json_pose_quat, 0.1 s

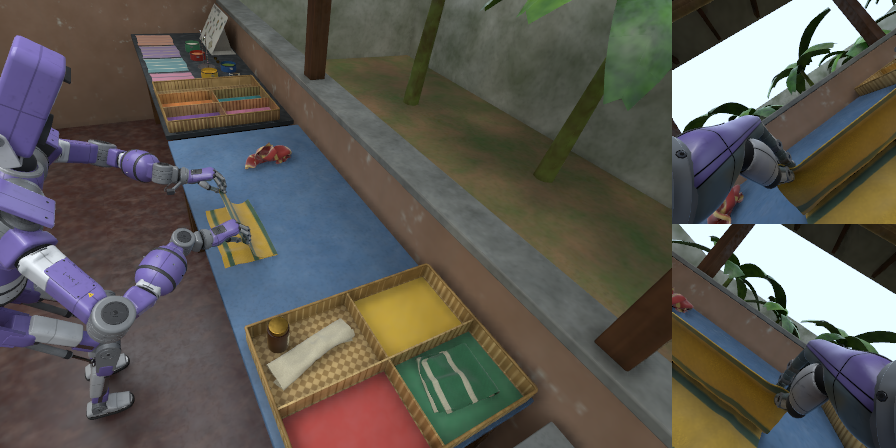R 629 -156 109, 61 10 -79, 78 13 62, 0, tips 16 40 123, 22 54 125, 4 54 124, -13 50 121. L 631 132 111, 61 -11 -78, -77 14 -62, 0, tips 15 -40 125, 24 -51 126, 4 -50 126, -13 -47 121. Base. Camera 406 -1084 1025, 41 63 -66, 89 -45 11
{"right": {"position": [0.629, -0.156, 0.109], "rotation": [0.211, 0.610, 0.722, 0.249], "gripper": 0.000, "thumb": [0.016, 0.040, 0.123], "index": [0.022, 0.054, 0.125], "middle": [0.004, 0.054, 0.124], "ring": [-0.013, 0.050, 0.121]}, "left": {"position": [0.631, 0.132, 0.111], "rotation": [0.212, -0.606, 0.724, -0.253], "gripper": 0.000, "thumb": [0.015, -0.040, 0.125], "index": [0.024, -0.051, 0.126], "middle": [0.004, -0.050, 0.126], "ring": [-0.013, -0.047, 0.121]}, "base": [0.000, 0.000, 0.000]}

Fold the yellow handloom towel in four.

{"right": {"position": [0.611, -0.156, 0.091], "rotation": [0.226, 0.604, 0.715, 0.269], "thumb": [0.017, 0.052, 0.118], "index": [0.020, 0.044, 0.121], "middle": [0.004, 0.052, 0.123], "ring": [-0.013, 0.051, 0.121]}, "left": {"position": [0.613, 0.131, 0.091], "rotation": [0.225, -0.601, 0.718, -0.270], "thumb": [0.017, -0.059, 0.118], "index": [0.020, -0.038, 0.121], "middle": [0.005, -0.043, 0.123]}}
